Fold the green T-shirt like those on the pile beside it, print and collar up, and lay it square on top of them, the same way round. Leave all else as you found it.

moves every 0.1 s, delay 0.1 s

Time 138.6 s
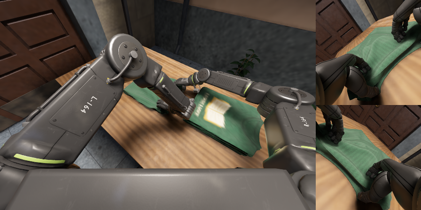C556 R530627365484599504411484544046t512510604i518568605m503568605r489568602l477571592e597565296 L511627334496598521572518433045t512490604i518432605m504432606r489431602l477429592e478534305 E500556

hold
R499502499t501501500
Lm500499499r500501499
hold
Rm501500500 Lm499499499
Rt501501501 Lt501500500
hold
Lm500500501r500500501
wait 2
Lt501500501
Rt501501500i500499500m499500500r500498500l500497500 L499501500t501499500i500501500r500503500l500503500
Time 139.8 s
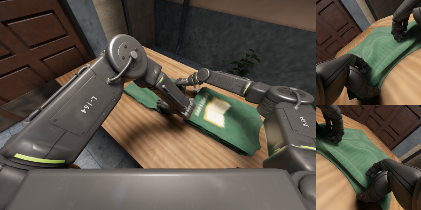C556 R531627365485599503411485544046t512510605i518568605m504568605r489568602l477571592e597565297 L511627334496598521572518433046t512490605i518432605m503431605r489431602l477429592e478535305 E500556

R498502499t501508499i500496500m499498500r500494500l500494500 L499502500t501492500i500504500m500502500r500506500l500507500
Rt501517497i500491499m500495499l500494500 L498502501t501485498i500508499m500504499
R497502500t502526494i500487498m500492498l500496500 Lt502476495i500512498m500507498r500505500
R497501500t502524493i500486497m500491498r500495500l500495500 L497501501t502476493i500513497m500509498r500506500l500504500
R497500500t501514496m500492499r500493500l500494500 Lt501485495i500510498m500508499r500507500l500505500
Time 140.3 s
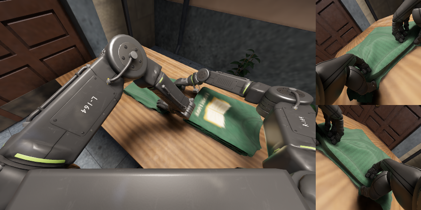C556 R530628365484599503411485544020t514528602i518558604m503563604r489563602l477564592e597565296 L510627335496598521572518433022t514473602i518441604m503436604r489436602l477436592e478535305 E500556

R497500499t500503500i500496500l500494500 L498500500t500498500i500504500m500506500r500508500l500506500
R497501500t499494503i500501501m500499501r500497500l500498500 L498501501t499506503i500500501r500508500l500506500
R497502500t499487505i500505502m500501501r501500499l500501500 L498502501t499507503i500499501
R497502500t499484504i500507501m500502501l500503500 L498502501t499508503i500497501m500501501r500504499l500501500
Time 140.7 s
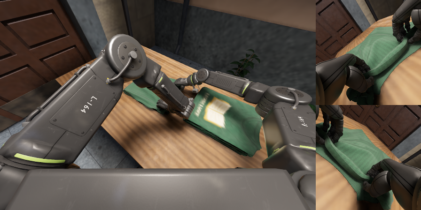C556 R529628366484599504411484544009t514533601i518553604m503558604r489559603l477559592e596565297 L510627335495598521572518433010t514467601i518447604m503442604r489441603l476442592e478535305 E500556

R497501500t499489503i500504501m500500501r500499500l500501500 L498502500t499509503i500496501m500500501r500501499l500498500
R497501500 L498502501t499509502i500496501r500500499l500497500
R497502500t499497501i500498501m500499501r500497500l500498500 L497502501t499504502m500498501r500502500l500499500
R497502500t500504500i500498500m500501501r500495500l500495500 Lt500497499i500501500m500499500r500506500l500504500
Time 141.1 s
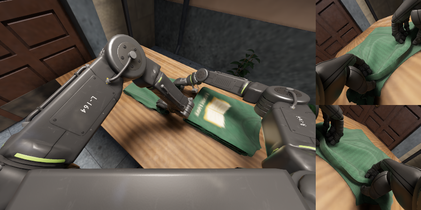C556 R529628366484599504412484544021t513524604i518558605m503557604r489558602l477560592e596566297 L509627336495598521572518433021t513476604i518443605m503443604r489442602l476441592e477535305 E500556

R497502500t501513497i500494499m500498500 L497502501t501489498i500505499m500501500
R496502501t502522492i499489496m500496498r500496500l500496500 L497502501t502481494i500510498m500504499
R496502501t502523490i499488496m500494498r500496500l500497500 L497502501t502478491i499512497m500505499
Rt502516493m500495499r500496500l500497500 Lt502482492i499510497m500505499r501503500l501502500
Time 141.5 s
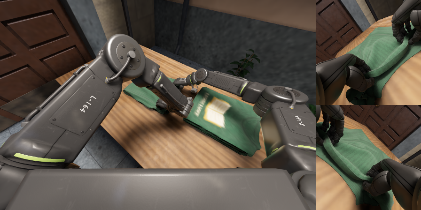C556 R528628366484599504411484544002t514538600i517551604m503553603r489555602l477555592e595566298 L509627337495598521572518433004t514464601i518449604m503446604r489446602l476445592e477535305 E500556

R497502500t501511495 L498502500i499508497m500505499r500503500
Rt501511495i500491498r500498500l500498500 L498502501t502489495i500509497r500503500l500503500
R497502500t501512494i500490497m500496499r500497500l500498500 L498502501t502489495i500510497m500504499r500504500
R497502500 L497502501i500511497l500502500
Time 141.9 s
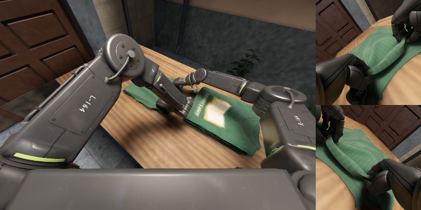C556 R527628367484599504411484544000t514539600i517551604m503551603r489551602l477553592e594566298 L508627337495598521572518433000t514460600i517449604m503449603r489448602l477448592e476535306 E500556

R497502500t502513494i500489497m500496499l500498500 Lt502488494m500504499r500503500l500502500
R497502500r500498500 L497502501i499512496r500503500
R497502500t502514493i500489496m501496499 Lt502487494l500502500
R497502500t501515493i500488496m501495499r500498500l500498500 L497502501i499513495m500503499
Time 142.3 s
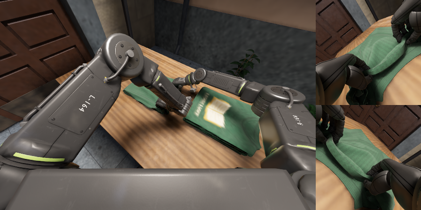C556 R527628367484599504412484544000t514539601i517551605m503550603r489549602l476550592e594566298 L508627338495598521572518433000t513459600i517449605m503451603r489451602l477450592e476535306 E500556

R497502500 Lr500502500
R497502500t501515493 Lm501504499
Rt501516492 Ll500501500
R498502500500500500500m500495498r500499500
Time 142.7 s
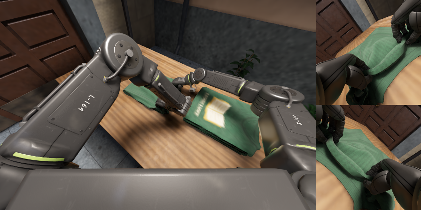C556 R526628367484599504412484544000t515539601i518551605m504550604r489547602l476549592e593566299 L507627338495598521572518433000t513459600i517449605m503451603r489453602l477451592e475535306 E500556

Ri498487495 Lt502487493
hold
Rl501499500 Lr500501501
R499502499i500487495
Rr500500501
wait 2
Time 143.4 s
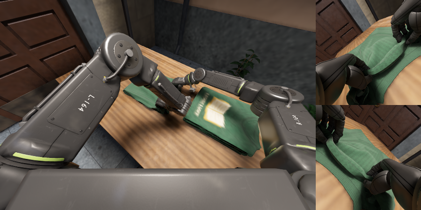C556 R526628368484599504412484544000t515539601i518551605m503549604r490546602l477548592e593566299 L507627338495598521572518433000t513459600i517449605m504451603r489453602l477452592e475534306 E500556

hold
L499502499
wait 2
R499502497500501499500 L498502499
R498501494500503499500 L496502497500502499500
R498501490500505500500 L492502494500505499500
R497501486499508500500 L489502492500508500500
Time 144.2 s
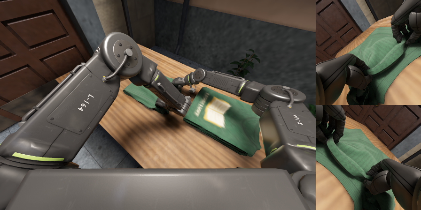C556 R526628367484599505412484545000t515539601i518551605m503550604r489547602l477548592e594566298 L507627338496598521571518432000t513459600i517449605m504451603r489454602l477452592e475534306 E500556

R496501482499510500500 L485502490500510500500
R495502480499511500500 L483502489500512500500
R495502479499512500500 L482503489500512499500i500514495
R494502479499512500500 L482503490500512500500
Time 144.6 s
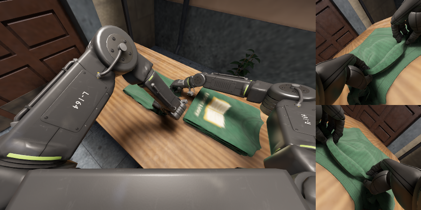C556 R525628362485599506417484554000t515539601i518551605m503550604r489547602l477548592e597562297 L503627335498598522563518425000t513459600i517449605m504451603r490455602l477452592e472531307 E500556

R494502480499511500500 L483503491499511500500
R494502482499509500500m500494498 L485503492499509500500
R494502486500507500500 L489503494499507500500t502486493m500504499
L492503496
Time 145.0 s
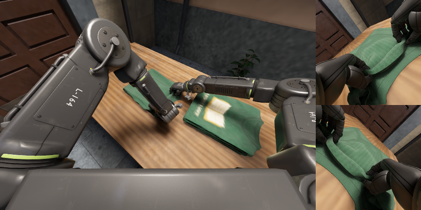C556 R524628357486599508424484563000t514539601i518551605m503550604r489547602l477548592e599557297 L499627333500598522554518418000t513459600i517449605m504452603r490456601l477452592e469529307 E500556

R497502495
L497503498r500499501l500501500
R499502498499500500500r500499500 L498503498500500499500i500515495
hold
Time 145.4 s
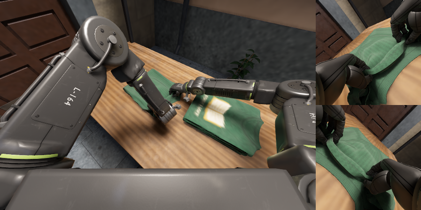C556 R523628356486599509426484565000t514539601i518551605m503550604r489547602l477548592e600558296 L498627333501598522552518417000t514459600i517449605m504452604r490456601l477452592e467528307 E500556

Lt502486493m500504499
hold
Lm500505498
Re500505499 Lt502485492i498515494r499500501l500501500
hold
